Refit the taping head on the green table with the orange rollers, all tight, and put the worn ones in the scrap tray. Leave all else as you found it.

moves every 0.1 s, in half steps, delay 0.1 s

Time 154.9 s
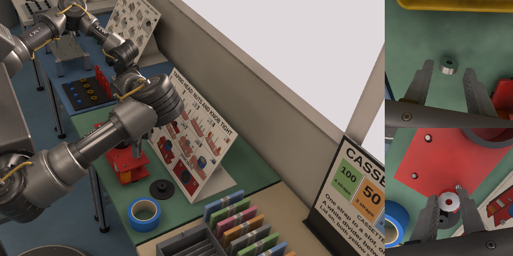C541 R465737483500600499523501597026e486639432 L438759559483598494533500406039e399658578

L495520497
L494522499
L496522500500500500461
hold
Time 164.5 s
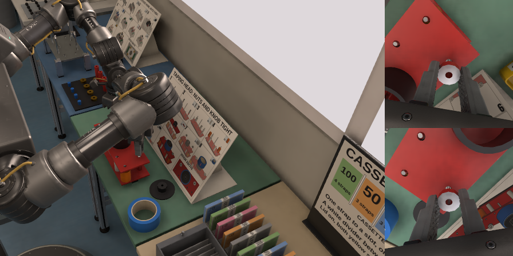C541 R466738487500600499514501599026e484640435 L443738528499600500547500588026e405642568

hold
hold
R501502498 L501502498
R501504498 L498506499
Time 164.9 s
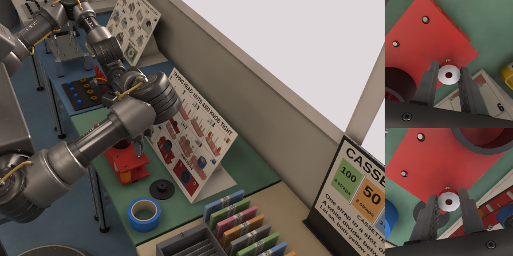C541 R466738487500600499514501599026e484640435 L442738528500600500547500588026e404642568

R498508499 L498510499
R498510499 L499512502
R498512499 L500514500
R500516500 L500514500
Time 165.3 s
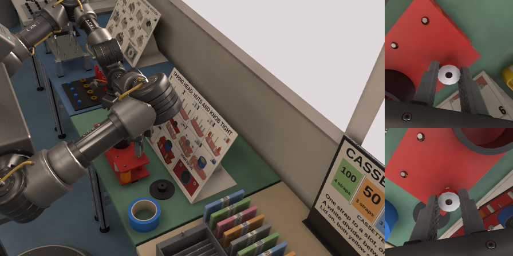C541 R466739487500600500514500599026e485640435 L442740528500600500547500588026e405644568

R500500500 L500496500
hold
hold
hold
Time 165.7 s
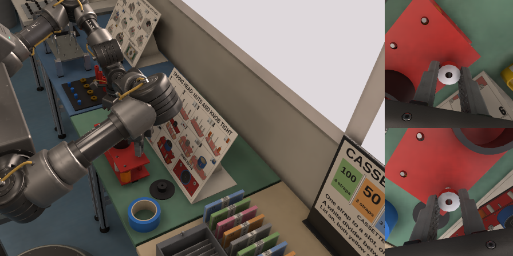C541 R466739487500600499514501599026e485640435 L442740528500600500547500588026e405644568

hold
hold
R498496499
R498492499
R500490500
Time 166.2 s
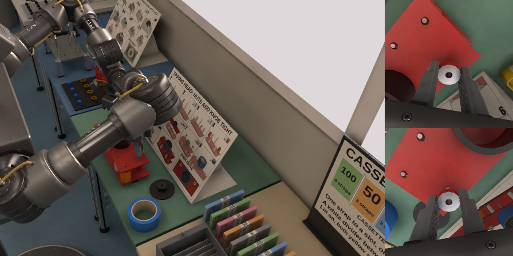C541 R466738487500600499514501599026e485640435 L442740528500600500547500588026e405644568

R500494500
hold
hold
hold
R500502500 L500500500
